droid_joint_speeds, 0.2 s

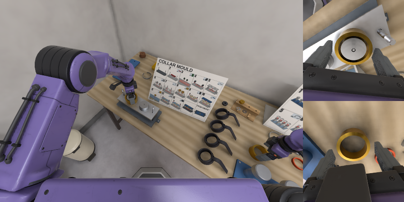R joints 93 116 61 105 -76 -77 -27, 262 -595 853, 0 0 -100, 64 -77 0, 94. L joints 120 -12 5 74 16 -52 -49, 581 131 913, 0 0 -100, 96 28 0, 92. Torso joints 809. Base. Head 0 55. Camera 123 0 1514, 57 0 -82, 0 -100 0

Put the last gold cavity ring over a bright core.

[0.02, -0.14, -0.24, -0.14, -0.09, 0.29, -0.08, 0.00, 0.30, 0.08, 0.03, 0.20, 0.03, -0.11, 0.04, 0.02, 0.000, 0.000, 0.000, 0.00, 0.00, 0.00]
